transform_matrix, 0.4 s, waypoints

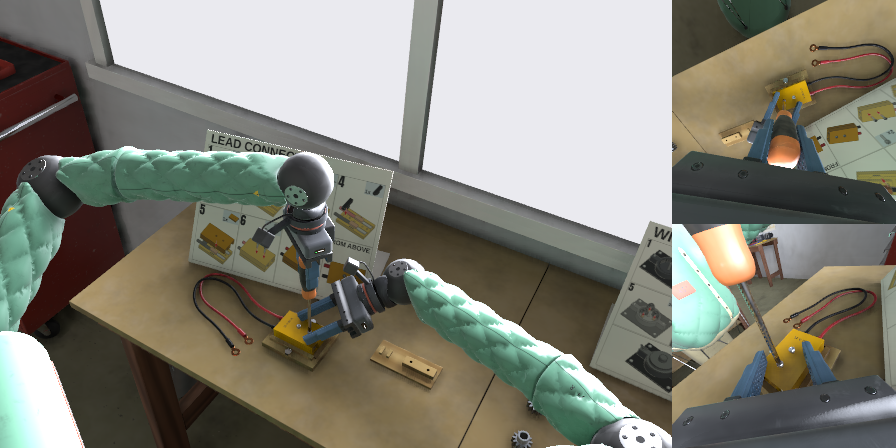R 582 -214 913, -39 83 -40, 91 42 0, 50. L 574 -220 1065, 0 0 -100, 81 58 0, 29. Base. Camera -182 -423 1858, 74 15 -65, 21 -98 1
right matrix: -0.169 0.907 -0.386 0.582 0.361 0.421 0.832 -0.214 0.917 0.001 -0.399 0.913; gripper: 0.050
left matrix: -0.585 0.811 0.003 0.574 0.811 0.585 0.002 -0.220 0.000 0.004 -1.000 1.065; gripper: 0.029
base: 0.000 0.000 0.000

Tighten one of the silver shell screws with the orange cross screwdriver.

right matrix: -0.168 0.912 -0.374 0.582 0.371 0.410 0.833 -0.214 0.913 0.001 -0.407 0.910
left matrix: -0.989 0.151 -0.007 0.575 0.151 0.989 0.006 -0.223 0.008 0.004 -1.000 1.069; gripper: 0.020
base: 0.000 -0.001 0.000
